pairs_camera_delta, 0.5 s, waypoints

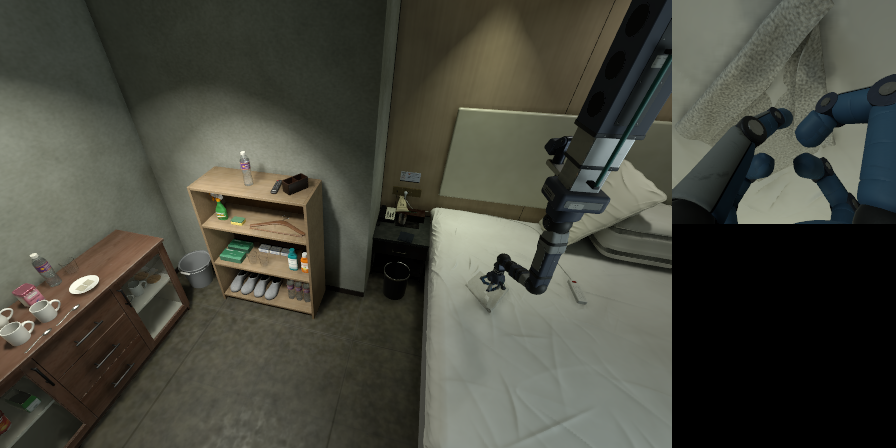R 956 404 1876, 0 80 60, -71 -42 56, 7, tips 0 0 147, 23 0 108, 0 23 108, -23 0 108. Base. Camera 1529, 0 -80 -60

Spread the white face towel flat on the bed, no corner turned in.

position x=-1 y=+1 z=-1 rotation rx=+0.0 ry=-0.1 rz=+0.0 grip=+1 index index_x=+0 index_y=+0 index_z=+0 middle middle_x=+0 middle_y=+0 middle_z=+0 ring ring_x=+0 ring_y=+0 ring_z=+1 | base forward=-83 left=+8 turn_left=+0.0
